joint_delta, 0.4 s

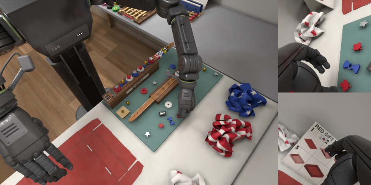R joints 129 48 -110 97 89 -71 49, 572 -221 400, 0 0 -100, 100 0 0, 81, tips 13 -10 103, 18 89 104, 3 89 105, -11 90 102, -24 88 86. L joints 78 43 -96 78 97 -39 -21, 606 174 80, 0 1 -100, -64 77 1, 33, tips 13 -17 104, 20 -63 105, 5 -63 105, -8 -34 55, -18 -33 50. Torso joints 737. Base. Camera 772 -135 723, -46 31 -83, 67 74 -9

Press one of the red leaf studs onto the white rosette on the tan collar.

L546511419582254540921502t500501500i500500500m500500500r500500500l500500500 B500500500
